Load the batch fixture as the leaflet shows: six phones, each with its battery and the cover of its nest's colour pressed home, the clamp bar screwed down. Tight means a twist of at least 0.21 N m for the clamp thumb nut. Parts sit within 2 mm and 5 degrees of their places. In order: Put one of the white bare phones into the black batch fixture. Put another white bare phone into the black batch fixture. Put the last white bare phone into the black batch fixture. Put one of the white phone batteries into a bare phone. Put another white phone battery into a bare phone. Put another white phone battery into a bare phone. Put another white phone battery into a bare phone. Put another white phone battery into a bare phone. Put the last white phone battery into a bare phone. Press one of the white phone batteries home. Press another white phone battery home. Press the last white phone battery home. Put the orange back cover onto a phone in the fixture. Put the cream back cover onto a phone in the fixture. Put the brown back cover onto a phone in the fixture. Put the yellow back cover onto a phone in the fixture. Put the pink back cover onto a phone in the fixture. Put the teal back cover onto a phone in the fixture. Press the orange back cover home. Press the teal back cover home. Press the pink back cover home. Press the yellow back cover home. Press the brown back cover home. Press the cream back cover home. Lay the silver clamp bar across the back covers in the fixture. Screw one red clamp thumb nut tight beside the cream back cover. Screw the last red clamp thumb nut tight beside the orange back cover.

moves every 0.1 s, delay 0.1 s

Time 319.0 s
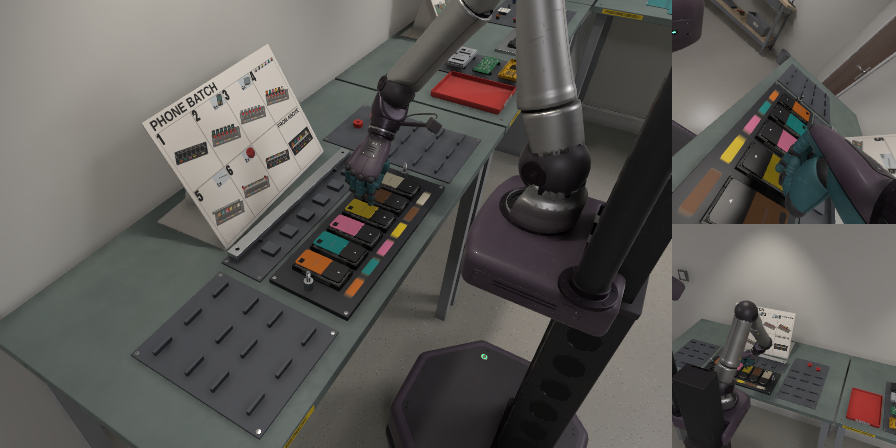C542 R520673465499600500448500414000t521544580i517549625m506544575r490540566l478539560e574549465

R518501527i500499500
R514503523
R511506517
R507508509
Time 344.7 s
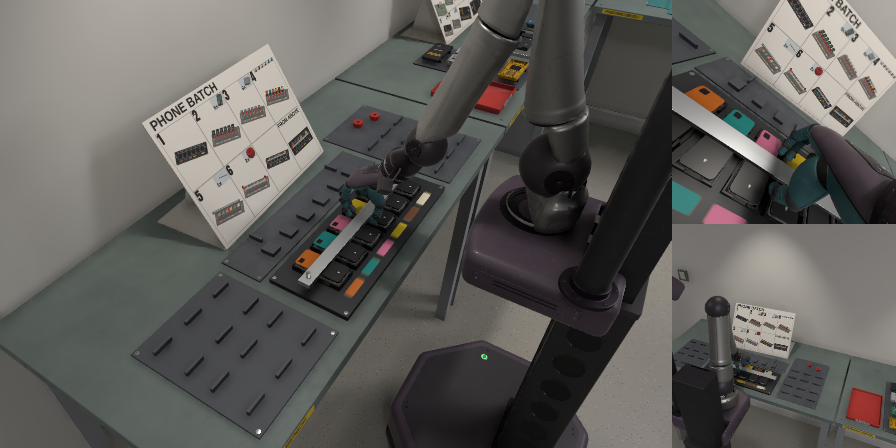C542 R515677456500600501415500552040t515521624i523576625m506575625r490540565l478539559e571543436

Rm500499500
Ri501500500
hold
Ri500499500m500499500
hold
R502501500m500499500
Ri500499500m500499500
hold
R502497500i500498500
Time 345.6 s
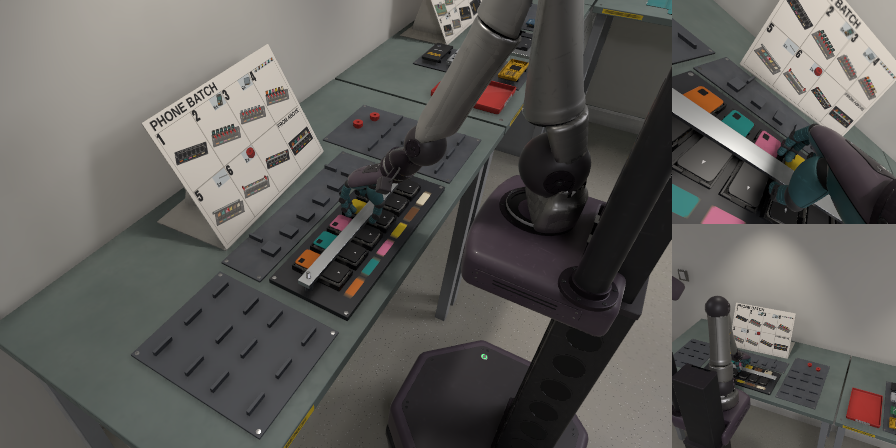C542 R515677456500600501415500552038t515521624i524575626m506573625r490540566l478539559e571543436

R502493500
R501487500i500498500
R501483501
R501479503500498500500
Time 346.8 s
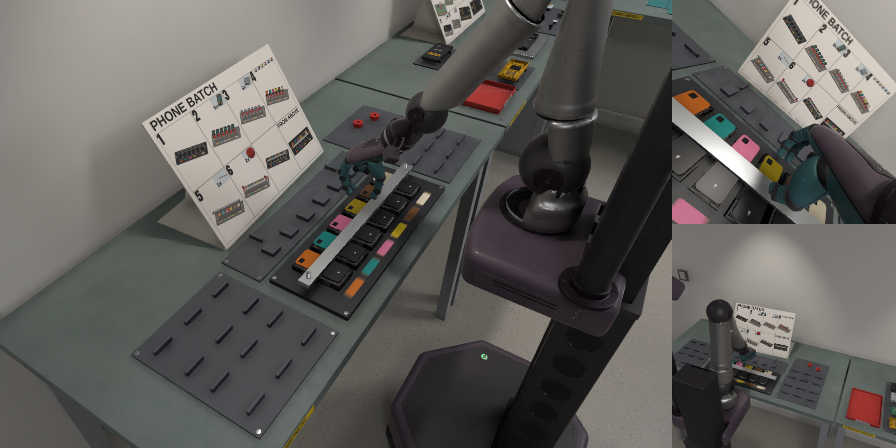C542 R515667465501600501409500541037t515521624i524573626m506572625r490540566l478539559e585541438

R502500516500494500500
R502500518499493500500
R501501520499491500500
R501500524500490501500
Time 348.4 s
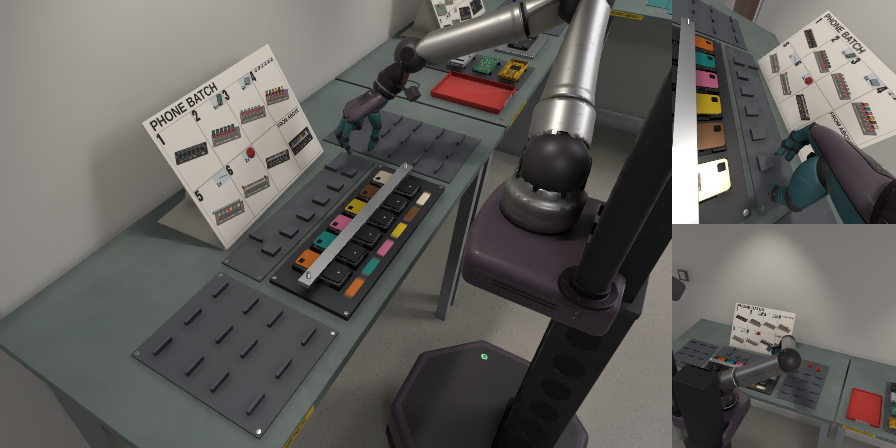C542 R515668512500600500404500473040t515519624i524574626m506574625r490540566l478539559e620581503

R501499550500478500500
R502500550500478500500
R501501550500479500500
R501502550500479500500
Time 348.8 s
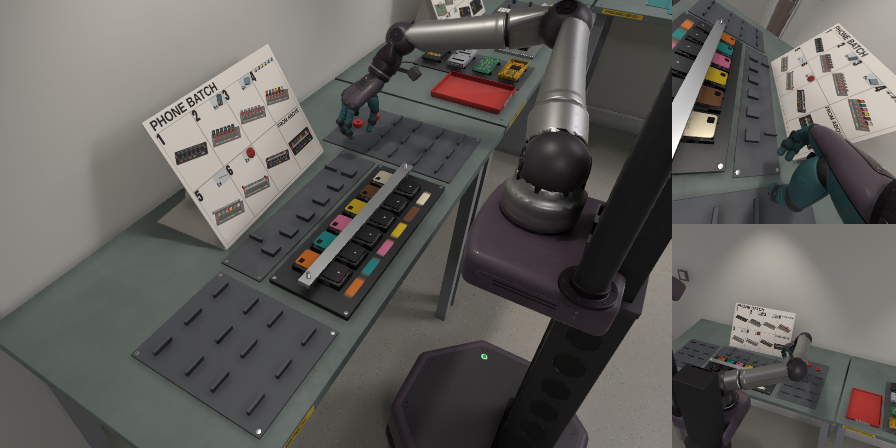C542 R515668529500600500413500450040t515519624i524574626m506574625r490540566l478539559e618597511

R500500549500478500500
R501500548500478500500
R501499547501479500500
R502500545501480500500
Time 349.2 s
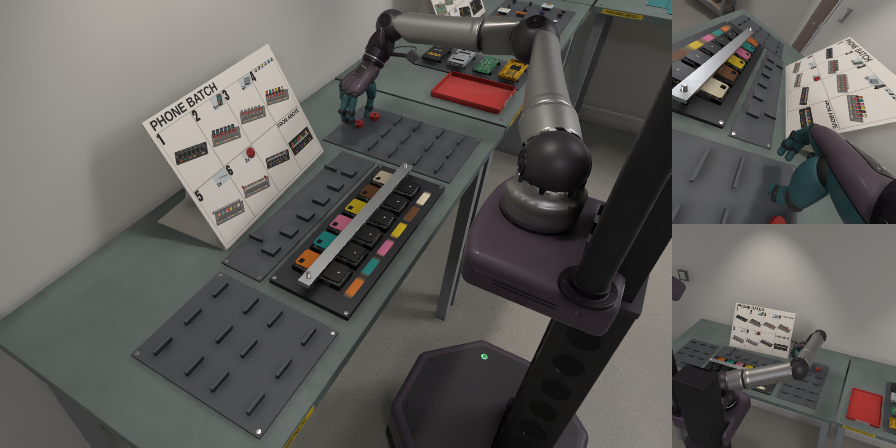C542 R515669546499600500428499430040t515519624i524574626m506574625r490540566l478539559e606607517

R502501542501482500500
R502503535500485500500
R501508529501488499500
R501514520501492499500
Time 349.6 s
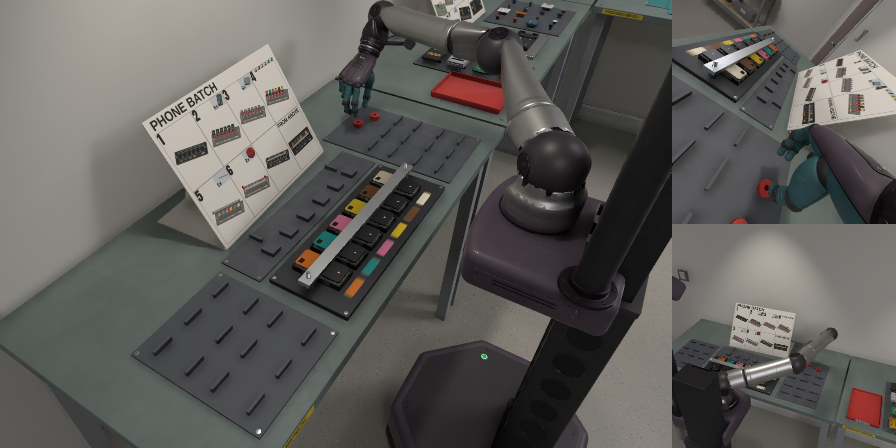C542 R516670559499600499443499418040t515519624i524574626m506574625r490540566l478539559e589614519

R500519511501495499500
R501521504
R501518500
R501513499
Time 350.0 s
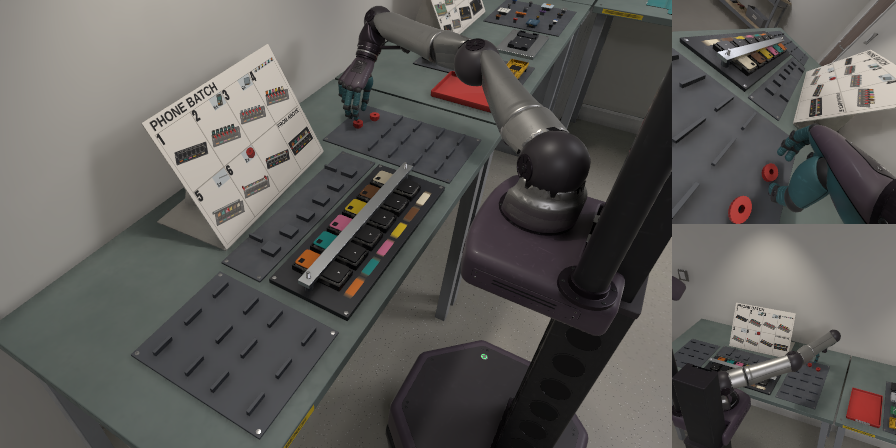C542 R516676564499600500448499414040t515519624i524574626m506574625r490540566l478539559e578620518

hold
hold
hold
hold
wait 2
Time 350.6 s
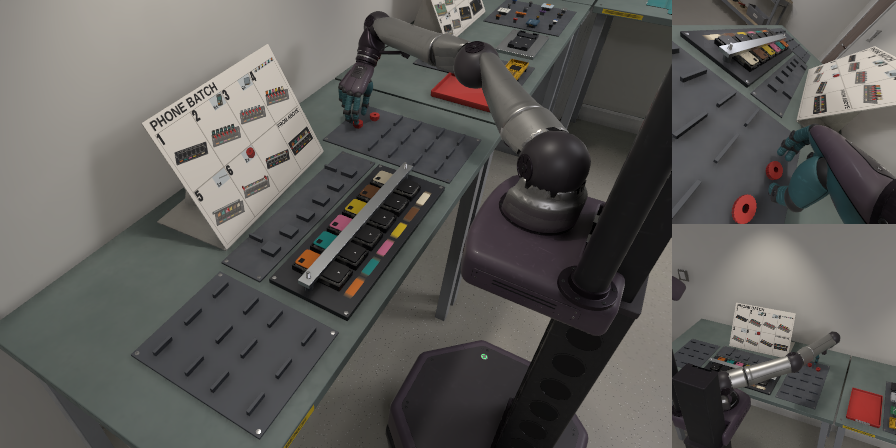C542 R516678564500600500448500414040t515519624i524574626m506574625r490540566l478539559e578621518

hold
hold
R500499498
R499499497
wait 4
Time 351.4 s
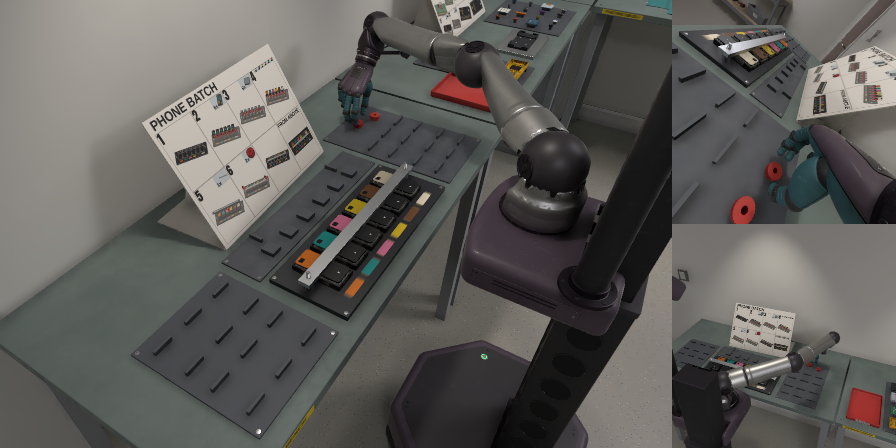C542 R516678563500600500448500414040t515519624i524574626m506574625r490540566l478539559e579621518

R500501498
R500504497
R500507497
R501508498
R501508498
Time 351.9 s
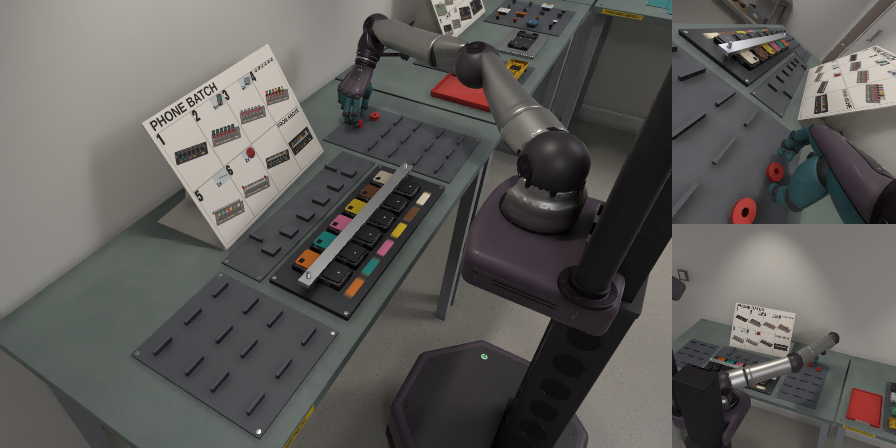C542 R515680563500600500448500414040t515519624i524574626m506574625r490540566l478539559e579621518

R500508499
R500506499
R500504499
hold
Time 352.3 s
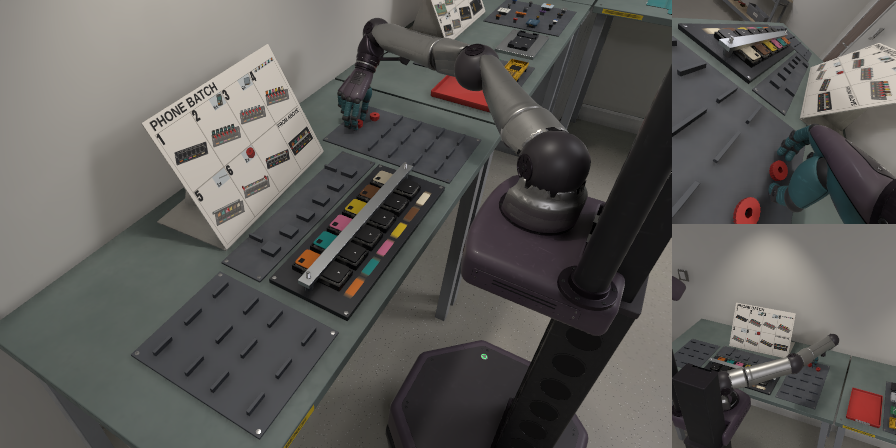C542 R515683563500600500448500414040t515519624i524574626m506574625r490540566l478539559e579623518

hold
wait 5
Rt500505500i500494500m500495500
hold
Rt500505500i500494500m500495500
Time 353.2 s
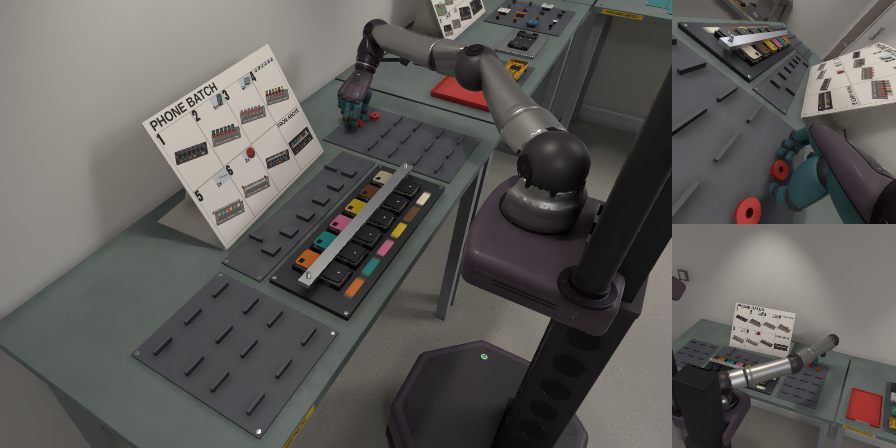C542 R515683563500600500448500414038t515520624i524573626m506573625r490540566l478539559e579623518

Rt500504500i500494500m500495500
Rt500504500i500494500m500495500
Rt500504500i500494500m500495500
Rt500499500i500498500m500495500
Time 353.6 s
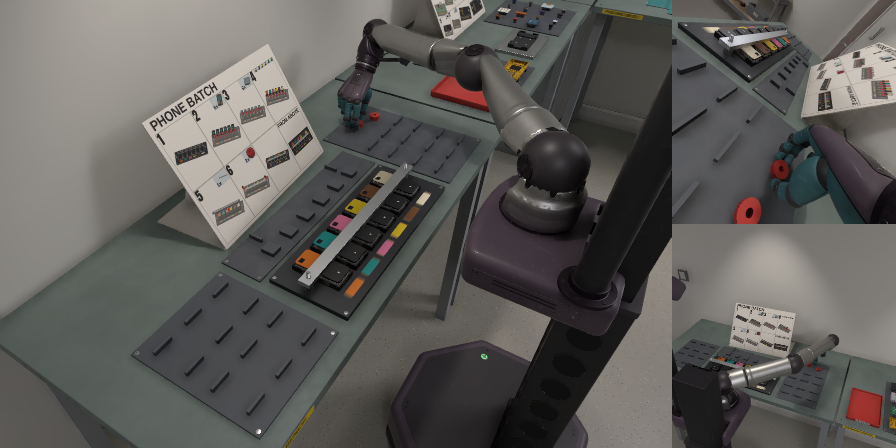C542 R515683563500600500448500414025t515526624i524565626m506566625r490540566l478539559e579623518

Rt500499500m500495500
Rt501505499i499495499m500499499
Rt501514497i499493498m500498498r500500498l501500499
Rt501516496i499492498m500497498r500500497l501500497
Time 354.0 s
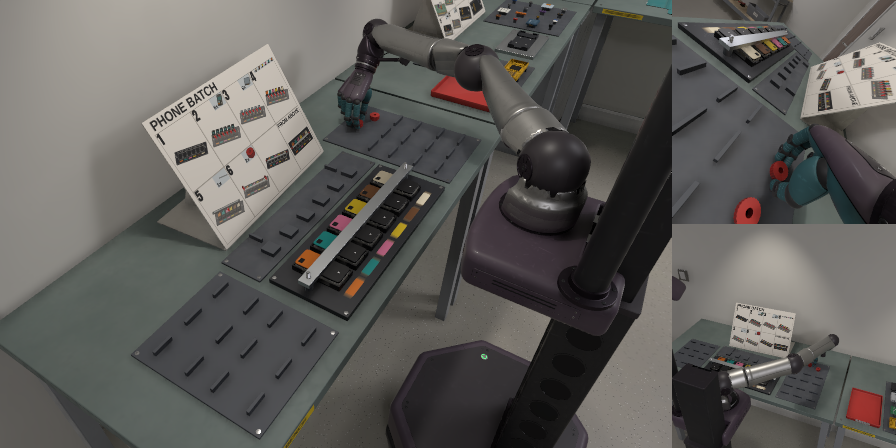C542 R515683563500600500448500414023t515525625i524563626m506562626r490540566l478539559e579623518

Rm500496498r500500497
Rm500495498r500500497l501500497
Ri498491497r500500497
Rm500494498r500500497l500500498
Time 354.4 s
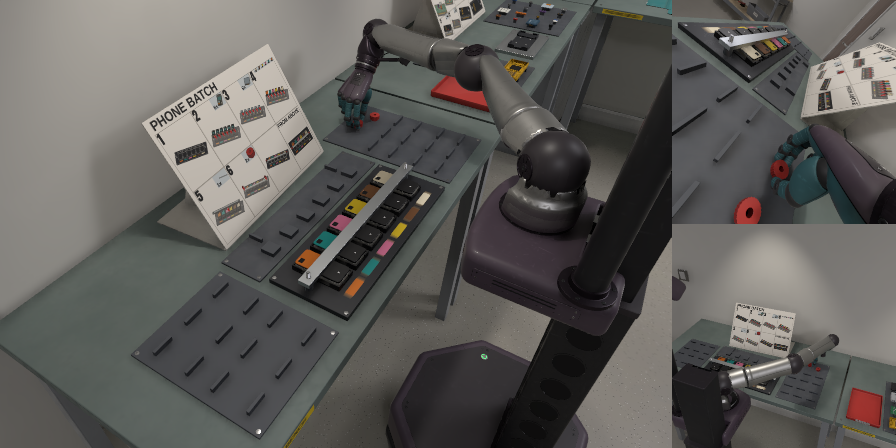C542 R515683563500600500448500414020t515528624i525563626m506563625r490540563l479539556e579623518

R501496499r500500497l500500498
R501492499t502514496i498491497l500500498
R501487499t502515496r500501497l500501498
R500483498
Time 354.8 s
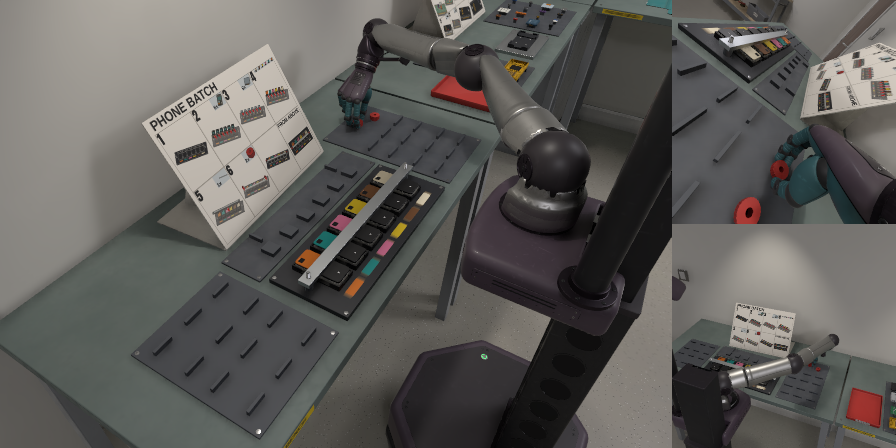C542 R515682563500600500448500414020t515527624i524562626m506563625r490540559l479539553e579623518

R501478497l500501499e502493500
R502474494500499500500t502516496i498490497r500501499l500501499
R505474488500497500500m500494498
R509477480500495500500r500501499l500501499
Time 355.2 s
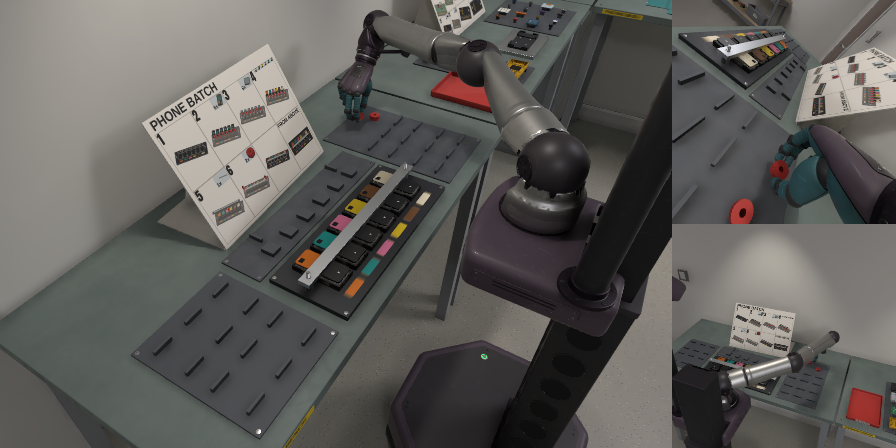C542 R516676562500600500449500414020t515527624i524563626m506563625r490541557l479541552e580620518

R512484472500493500500
R516489466500492500500t502517495m499493497r499501499
R519491459500490500500e543485500
R521490453500489500500t502518495i498489496
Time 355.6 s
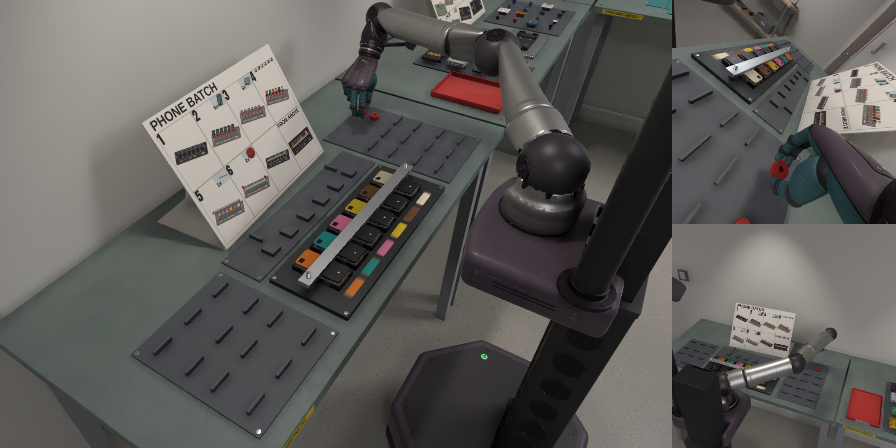C542 R519670555500600500454500411020t515528624i524563626m506563625r490542556l478542551e590614519

R522488448499488500500r500501500
R523488445499487500500
R524490444499487500500
R524492445500487500500e535487492
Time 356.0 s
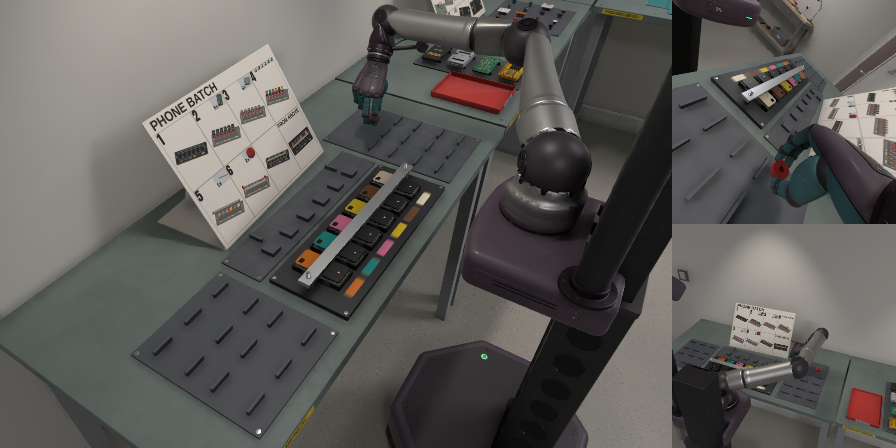C542 R526667539500600500467500406020t515528624i524562626m506562625r490543556l478542551e604608517

R523496445499487500500
R522498445499487500500
R521501446499487500500
R521502448500488500500
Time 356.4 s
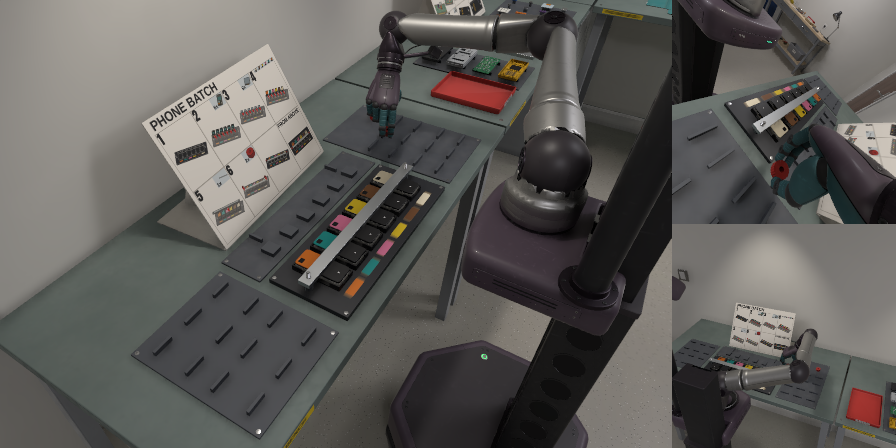C542 R533665522500600500481500402020t515528624i524562626m506562625r490543556l478542551e615603515

R519502454500490500500
R517502461499491500500
R513503470499493500500
R509504477499495500500
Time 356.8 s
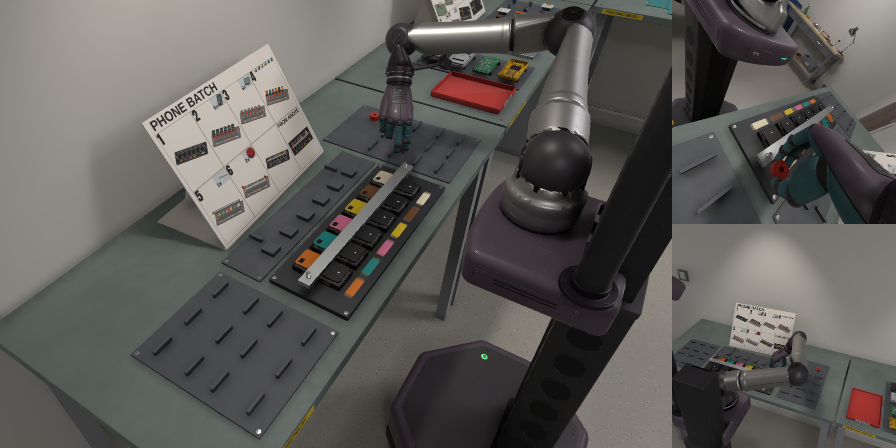C542 R540666506500600500493500400020t515528624i524562626m506562625r490543556l478542551e621600512

R505506485
R502508492t501518495
R501507496
hold
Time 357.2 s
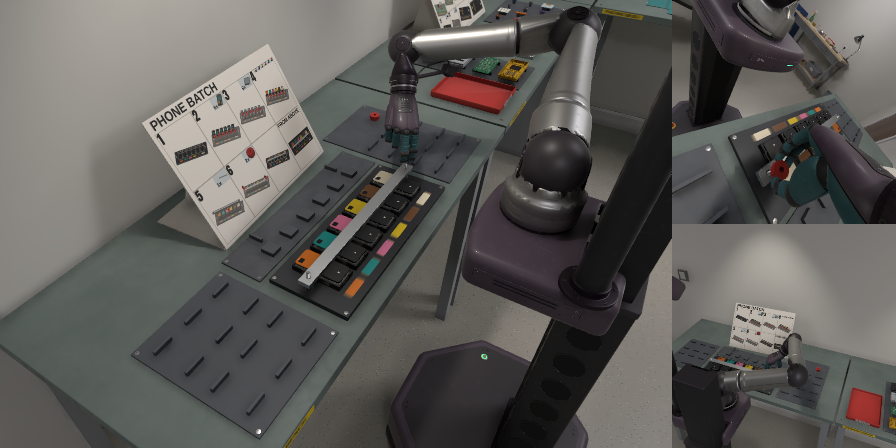C542 R542668500500600500498500400020t515528624i524562626m506562625r490543556l478542551e623600511

hold
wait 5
R501500500
hold
R501501499
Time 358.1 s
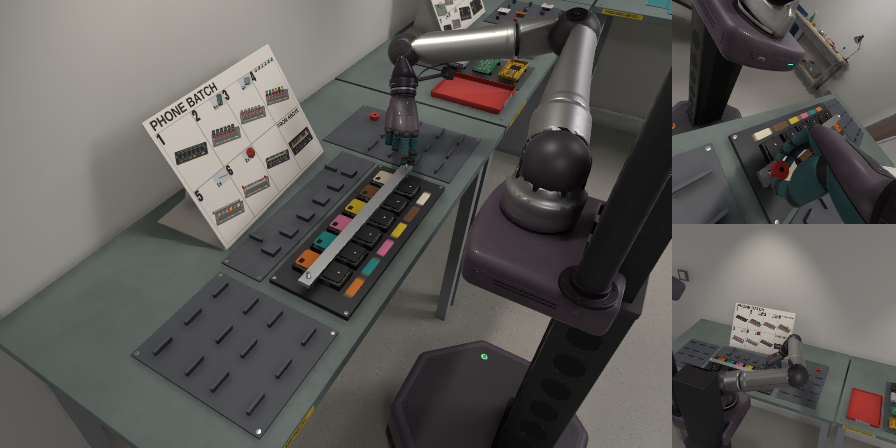C542 R542669500500600499498499400020t514528624i524562625m505562625r490543556l478542551e623601511

hold
R500501498
R500501498e501505501
R500502499
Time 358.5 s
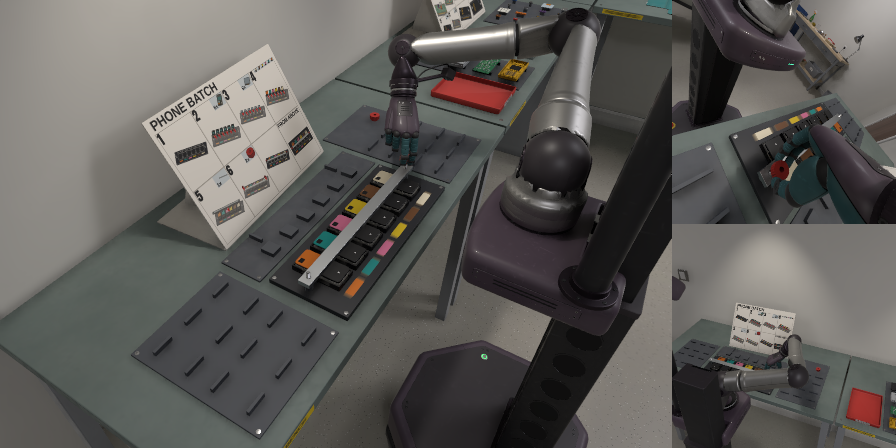C542 R542670500500600500498500400020t514528624i524562625m505562625r490543556l478542551e623601511

hold
R501501499
hold
hold
hold
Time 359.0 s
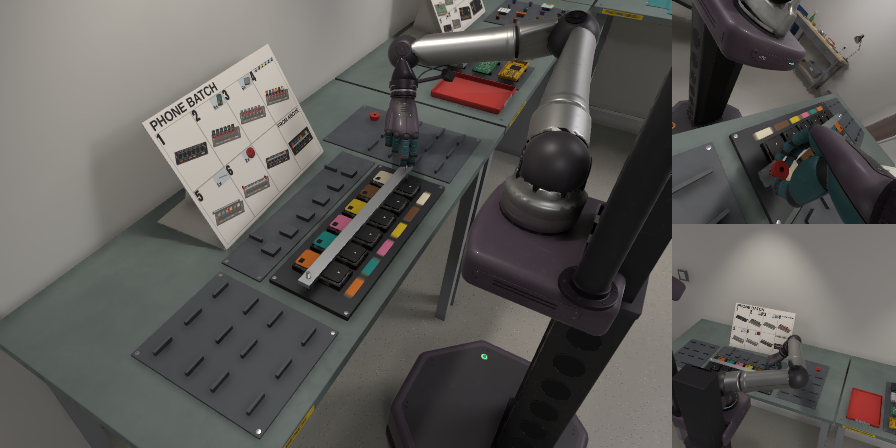C542 R542670500500600500498499400020t514528624i524562625m505562625r490543556l478542551e623602512

hold
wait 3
R500500499
R500501499
R500502499
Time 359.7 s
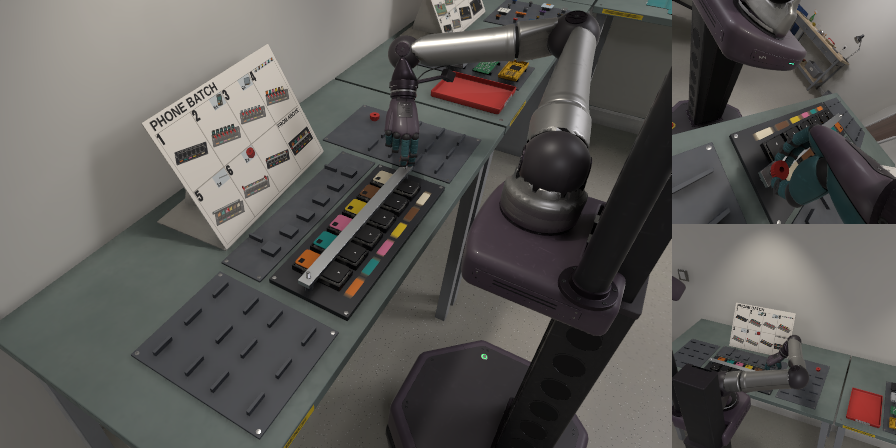C542 R542671500500600499498499400020t514528624i524562625m505562625r490543556l478542551e623602512

R501502499
hold
Rt501518495i499490497m500494498
hold
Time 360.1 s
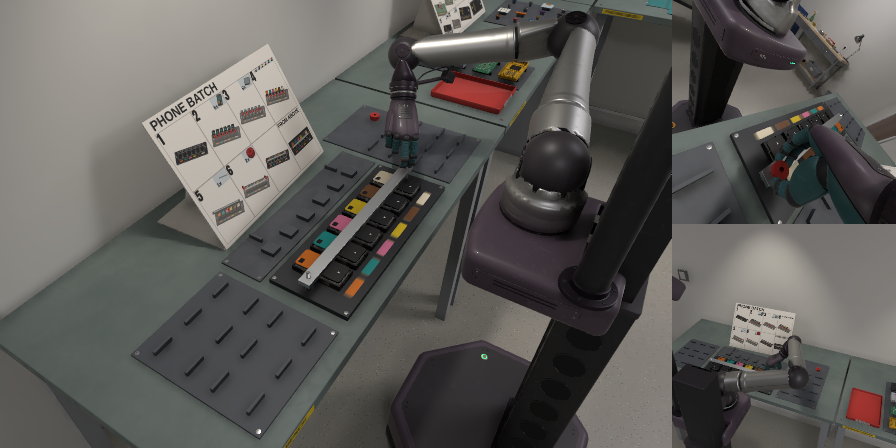C542 R542671500500600499498499400020t514528624i524562625m505562625r490543556l478542551e623603512

hold
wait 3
R500500499
R500501499
hold
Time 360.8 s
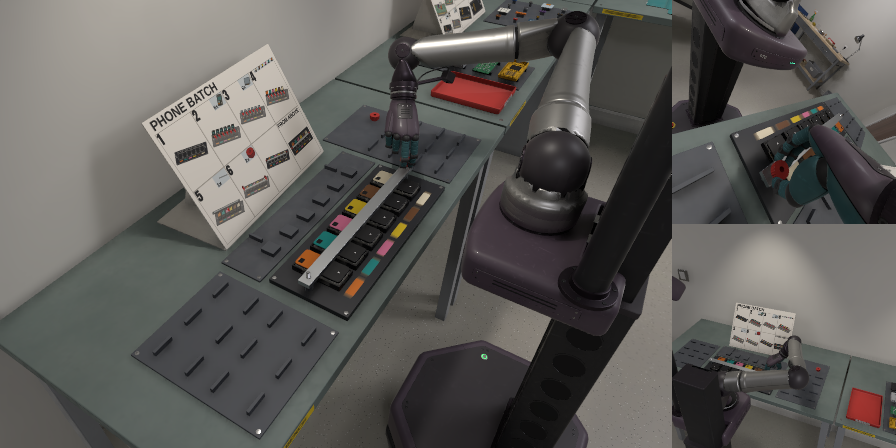C542 R542671500500600499498499400019t514528624i525562626m506563625r490543556l478542551e624603512

R500502499
R500502499
R500502499
hold
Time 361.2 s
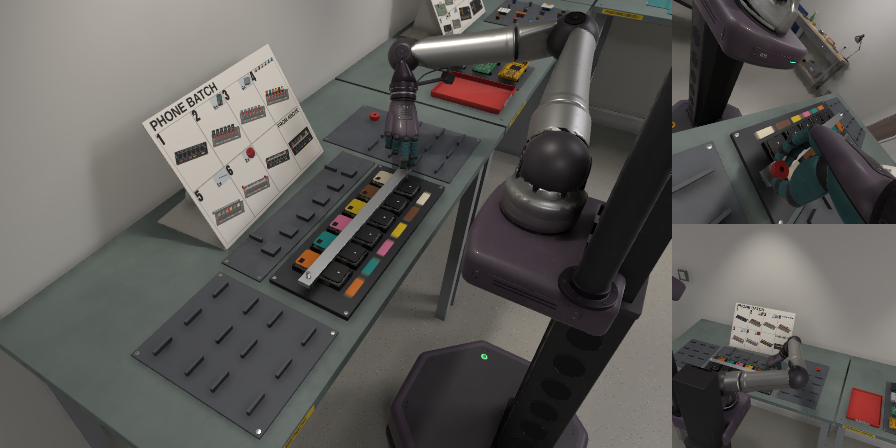C542 R542672500500600499498499400019t514528624i525562626m506563625r490543556l478542551e623603512

R500501499
hold
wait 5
R500501499t503518495i497489497
hold
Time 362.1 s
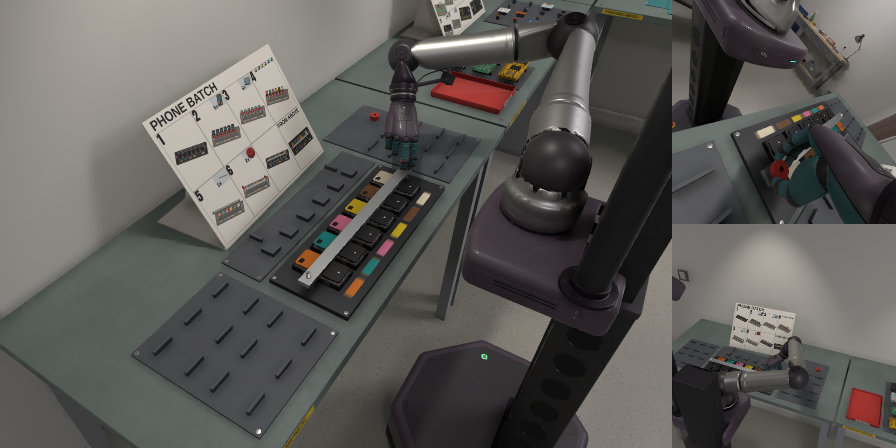C542 R542673500500600499498499400020t514528624i525562626m506563625r490543556l478542551e623603512

R500502499
R500503499
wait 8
R500502499t503526491i498485494m500490496
R500501498t504530488i497482493m500488495
R500501498500503500500t504531488
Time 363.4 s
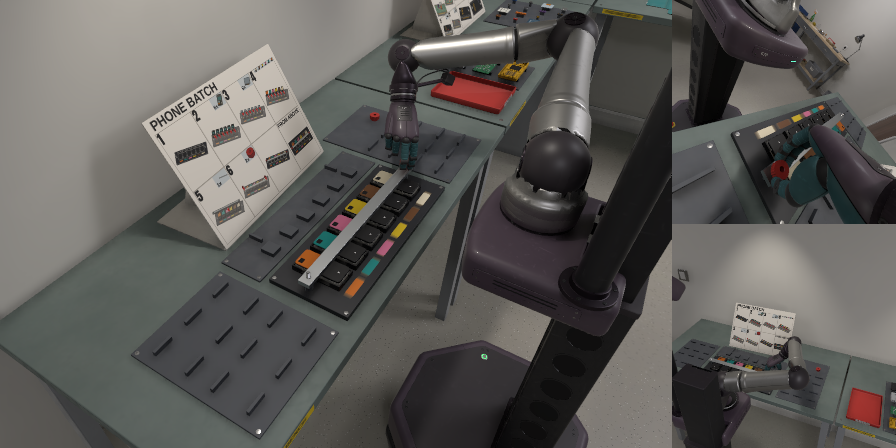C542 R542673500500600499498499400019t515528624i524562626m506562625r490543556l478542551e623603512

R500500498500508500500
R500500499500514500500
R500501499500520500500
R500501499500523500500
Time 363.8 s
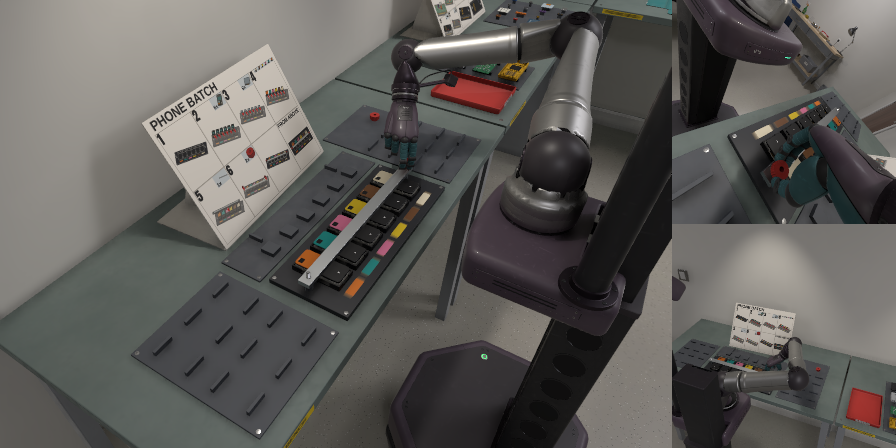C542 R542673500500600499488499401019t515528624i524562625m506562625r490543556l478542551e625603511

R500501499500525500500
R500501499501525500500
R500501499501526500500e523494487
R500501499500526501500
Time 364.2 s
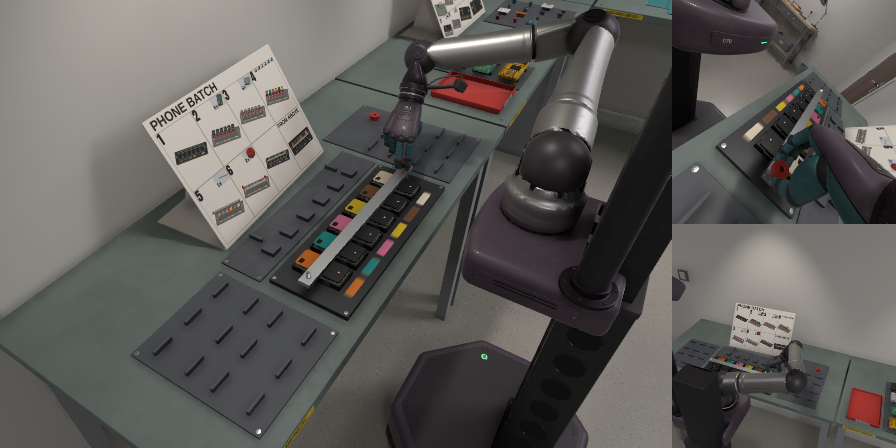C542 R542673500500600500462500407019t514528624i524562625m506562625r490543556l478542551e631600508

R500501499500526501500
R500501499500526501500
R500501499500526500500
R500501499500526500500
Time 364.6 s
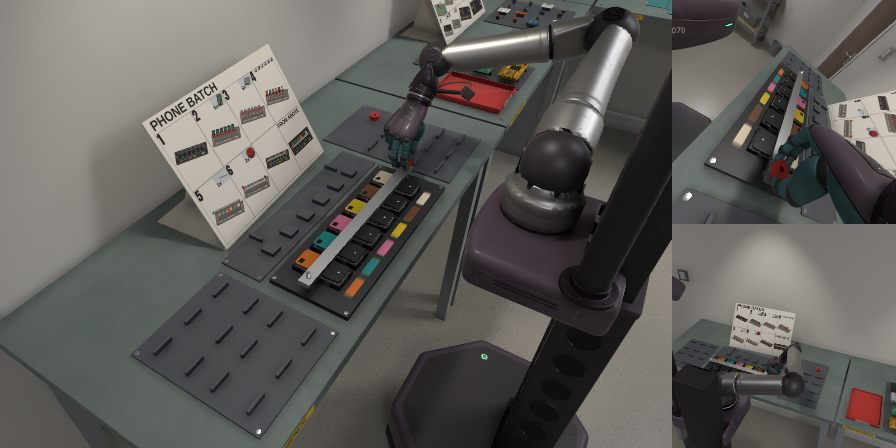C542 R542673500499600500437500422019t514528624i524562625m506562625r490543556l478542551e638598503

R500501499500526500500
R500501499500526500500
R501501499500526500500
R501501499500526500500
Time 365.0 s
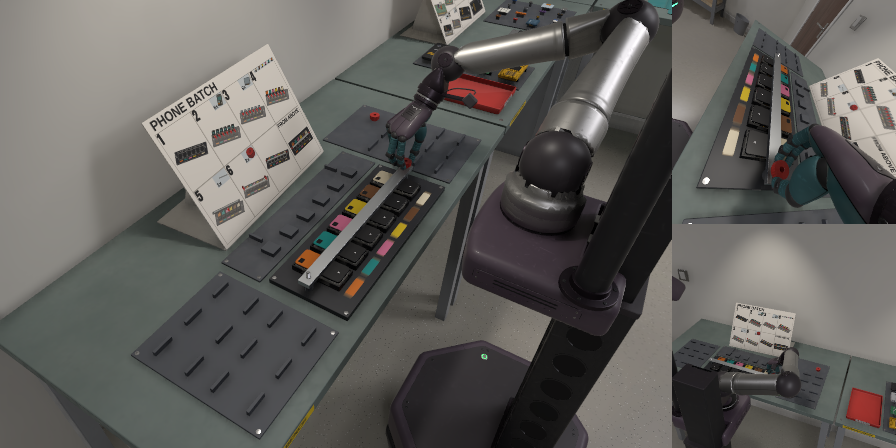C542 R542673500500600500417500444019t514528624i524562625m506562625r490543556l478542551e642592498

R501501499500526500500
R500501499500526500500
R500501499500526500500
R500501498500525500500
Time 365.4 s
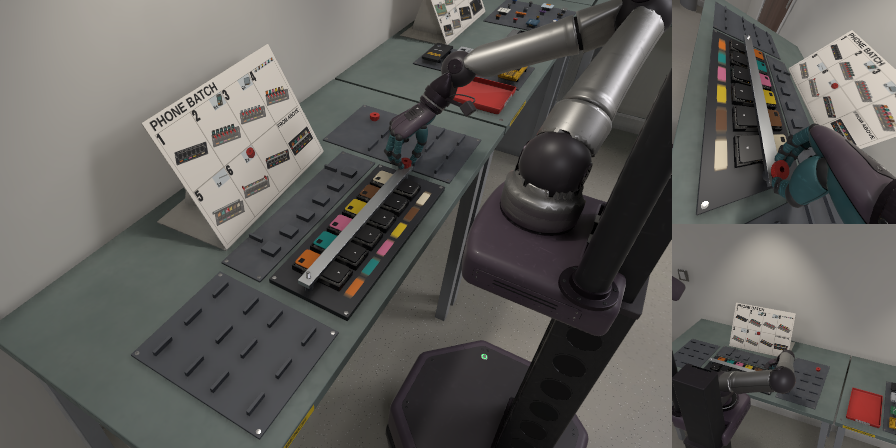C542 R542673500500600500405500470019t514528624i524562625m506562625r490543556l478542551e643583492

R501501498501524500500
R501501498501521500500
R501500499500517500500
hold
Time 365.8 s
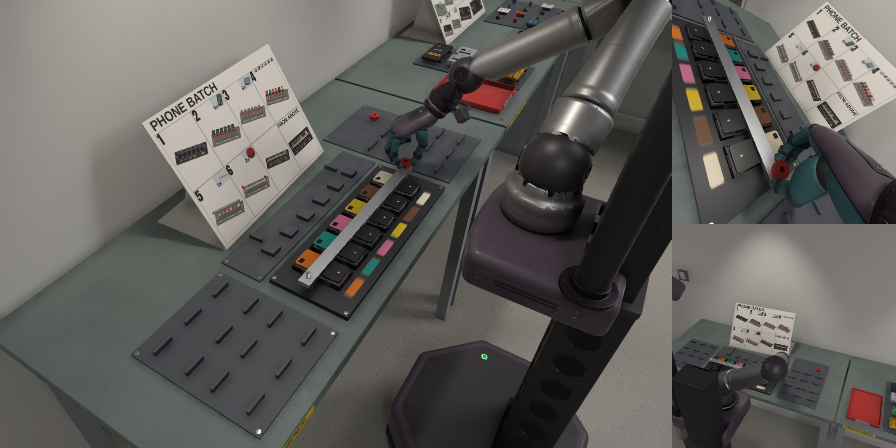C542 R542673500500600501400500495019t513528624i524562625m506562625r490543556l478542551e640572485

R500500499500505500500
hold
Rt507531488m500487495
hold
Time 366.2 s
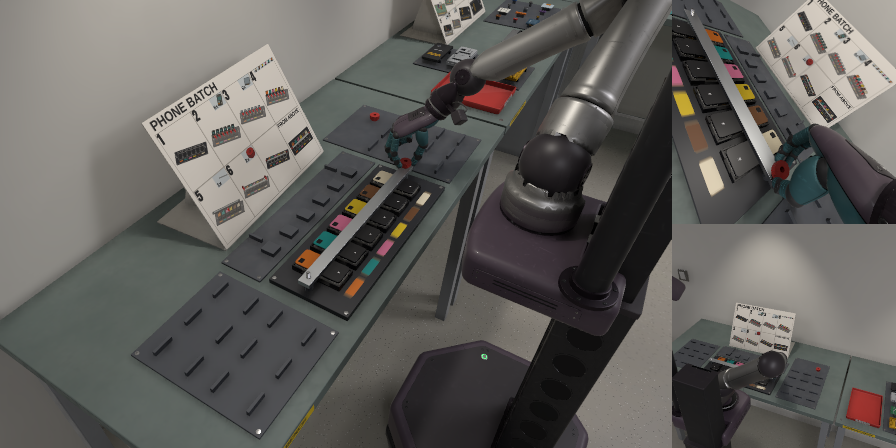C542 R542673500500600501400500502019t513528624i524562625m506563625r490543556l478542551e637569482

hold
hold
R501500499500504500500
R501500499500508500500
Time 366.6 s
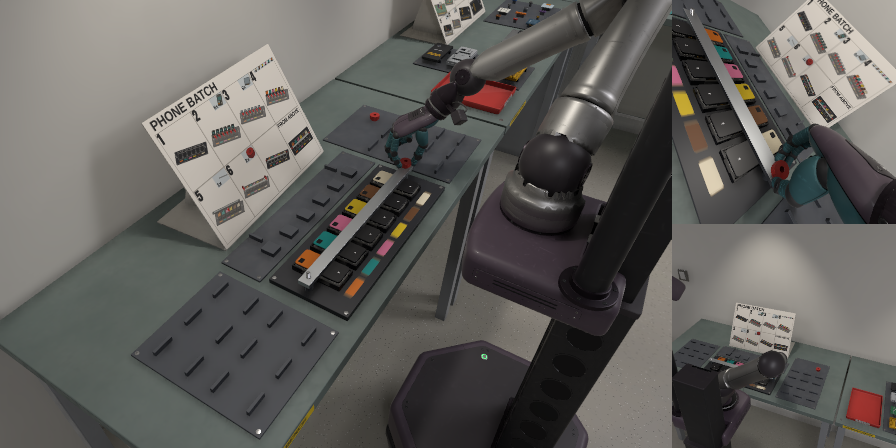C542 R542673500500600501400500502019t514528624i524562625m506562625r490543556l478542551e637568482

R500501498500515500500
R500501498500519500500
R500500498500523500500
R500500498500524500500
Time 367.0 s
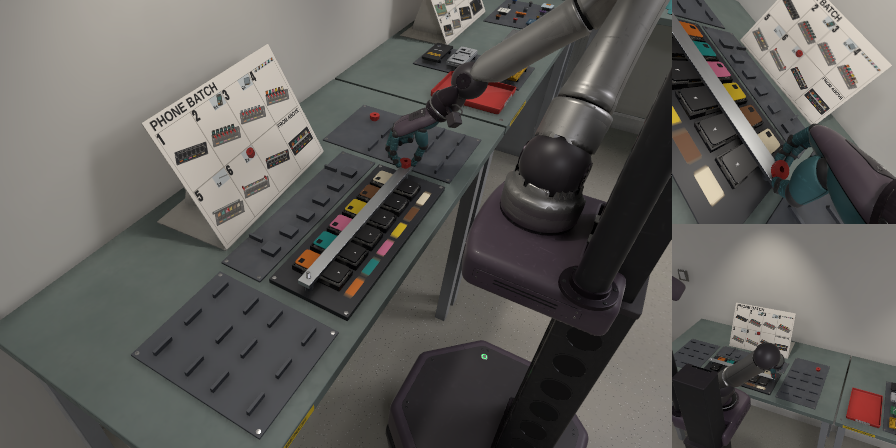C542 R542673500500600501402500518019t514528624i524562625m506562625r490543556l478542551e632563479

R500501498500525500500
R500501498500525500500
R500501498500525500500
R501501498500526499500
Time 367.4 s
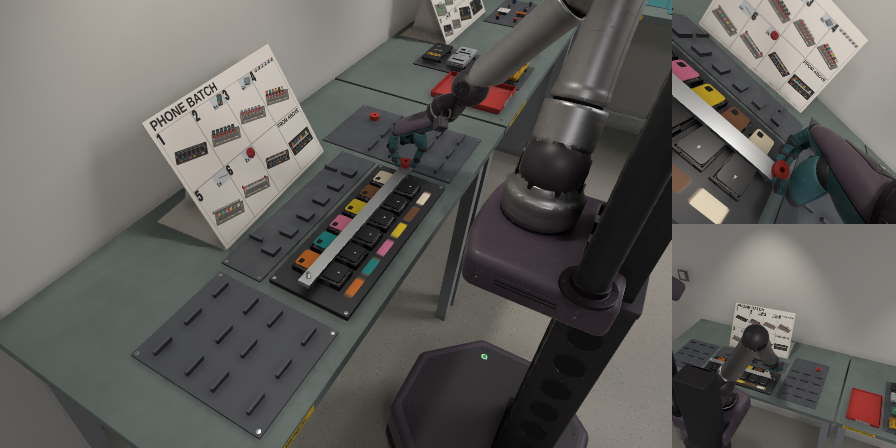C542 R542673500500600500410500544019t514528624i524562625m506563625r490543556l478542551e618551470

R501500498500526499500
R501500499500526500500
R501500499500525500500
R501500499500525500500
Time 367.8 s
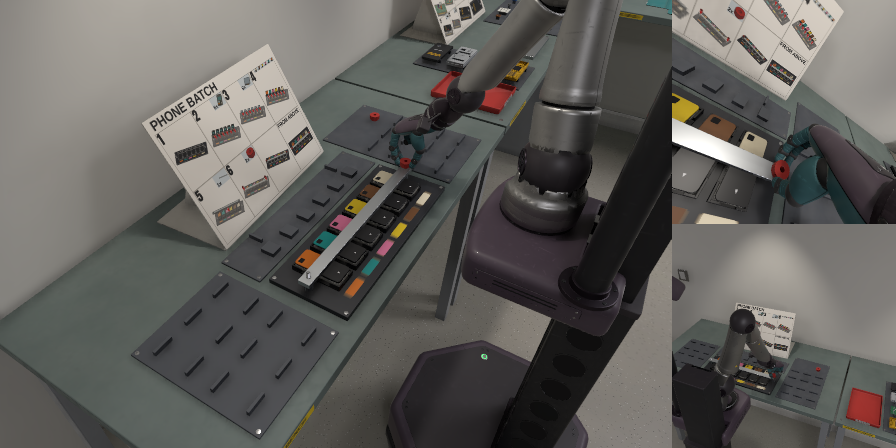C542 R542673500500600500426500568019t514528624i524562625m506563625r490543556l478542551e600544460

R501500499500525500500
R501500498501525500500
R501500498501525499500
R501500499500525499500
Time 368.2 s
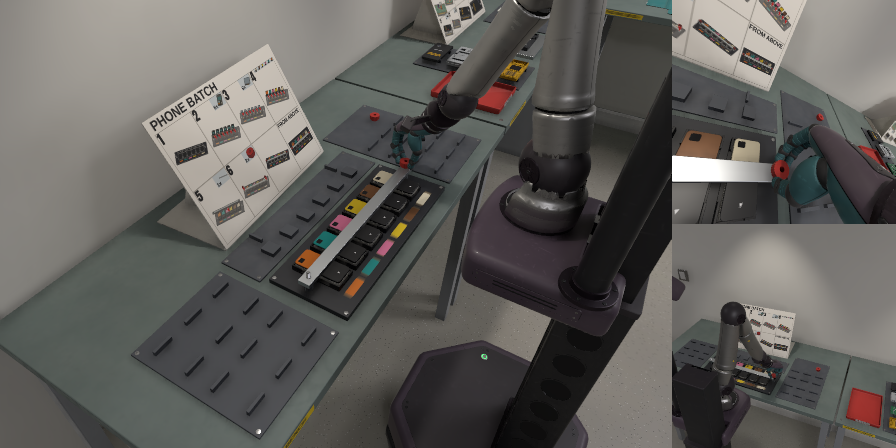C542 R542673500500600500448499585019t514529624i524562626m506563625r490543556l478542551e588542451

R500501499500525499500t507531488i497482493m499487494
R500501498500526500500
R500501498500525500500
R501501498500525500500
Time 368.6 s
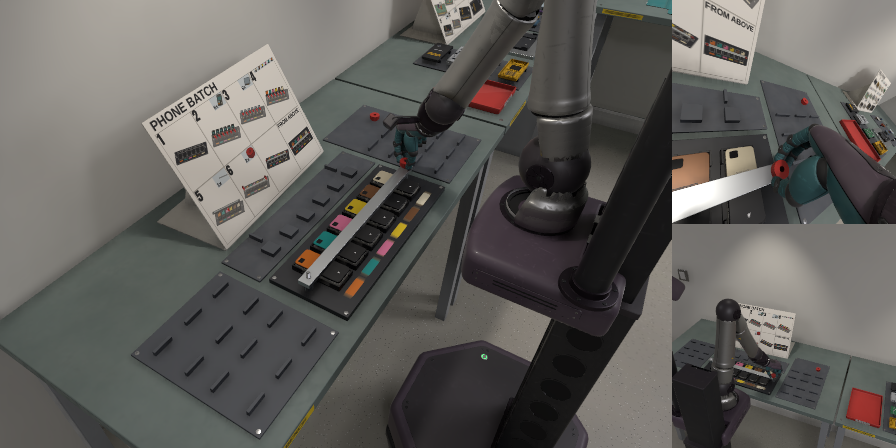C542 R542673500500600501474499597018t515529624i525562626m506563625r490543556l478542551e581543447

R500501498499525499500
R500501498499525499500
R500501498499525499500
R500501499500525500500
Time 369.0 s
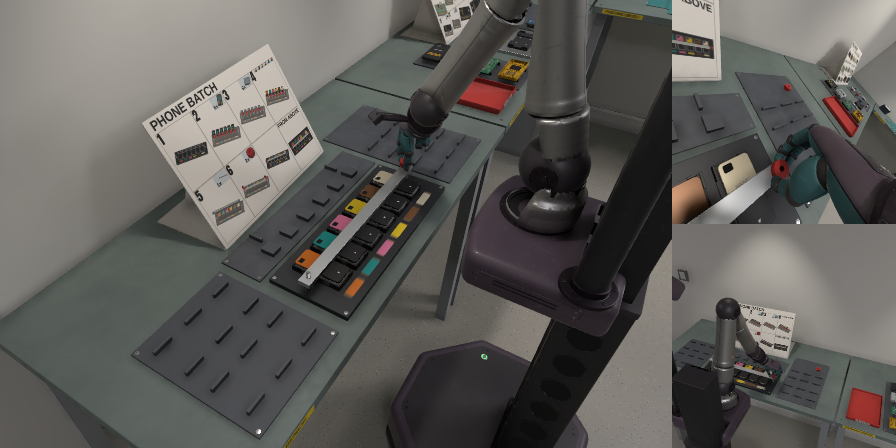C542 R542673500501600500502500600018t515529624i525562626m506562625r490543556l478542551e577543447

R499501499500525500500
R499501499500525500500
R500500499499525500500
R500500499499525500500
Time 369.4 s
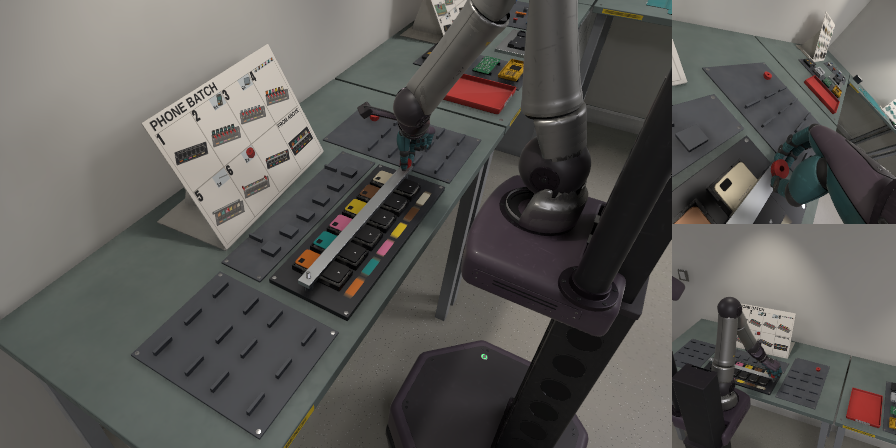C542 R542673500501600501530499595018t516529624i525562626m505562625r490543556l478542551e573545448

R500500499499526500500
R499500499500526500500
R499500499500525500500
R500500499500525500500
